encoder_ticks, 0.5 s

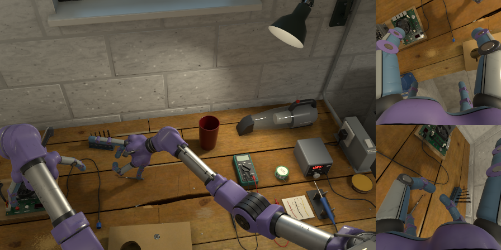R joints 55 -3 42 58 -68 56, 918 -73 992, 59 58 -57, 70 -71 0, 21, tips 0 -22 162, 144 0 159, 0 18 161, -138 0 164. L joints 85 -3 31 56 -136 138, 827 197 1199, 16 -9 -98, -15 -99 7, 195, tips 0 110 179, 110 0 179, 0 -110 179, -110 0 179. Camera 82 291 2154, 50 -45 -74, -66 -75 1
2670,2019,2529,2713,1273,2686,21,0,-22,162,144,0,159,0,18,161,-138,0,164,3013,2014,2405,2681,499,3615,195,0,110,179,110,0,179,0,-110,179,-110,0,179

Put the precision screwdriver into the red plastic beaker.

2526,2074,2777,2778,1148,2776,22,0,-21,162,144,0,160,0,21,163,-147,0,157,3013,2014,2403,2680,500,3614,195,0,110,179,110,0,179,0,-110,179,-110,0,179
